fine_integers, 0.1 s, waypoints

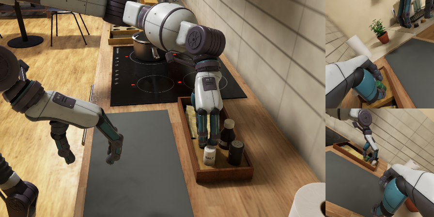R 573 -170 1053, 9 3 -100, 96 26 10, 68, tips 21 13 154, 30 102 155, 6 102 154. L 796 44 984, 2 -6 -100, -34 94 -6, 28, tips 21 -34 154, 30 -82 154, 6 -82 155. Base. Camera 840 -619 1483, -19 82 -53, 97 23 0
57313,-17002,105295,18779,24481,1248,6840,2085,1323,15354,2976,10196,15450,573,10210,15428,79575,4413,98385,-5379,30829,-983,2834,2128,-3359,15367,3038,-8238,15442,601,-8227,15466,0,0,0

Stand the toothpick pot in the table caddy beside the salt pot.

57352,-16967,105260,18597,24646,1186,6845,2106,1352,15313,2980,10163,15453,569,10158,15424,79568,4461,98728,-5378,30827,-984,2811,2109,-3376,15366,3035,-8265,15442,605,-8300,15464,-10,18,0
